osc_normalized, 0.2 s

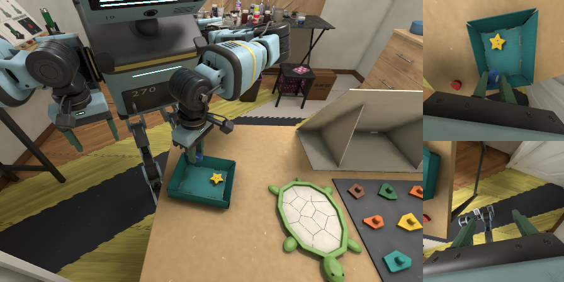R 364 -236 929, -1 0 -100, 0 -100 0, 80. L 493 -12 881, 0 2 -100, 45 -89 -2, 24. Base. Camera 830 -160 1300, -61 36 -70, 49 87 2

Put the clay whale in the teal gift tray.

[0.000, 0.000, 0.000, 0.000, 0.000, 0.000, -0.45, 0.040, -0.070, -0.084, 0.000, 0.000, 0.000, 0.66, 0.000, 0.000, 0.000]
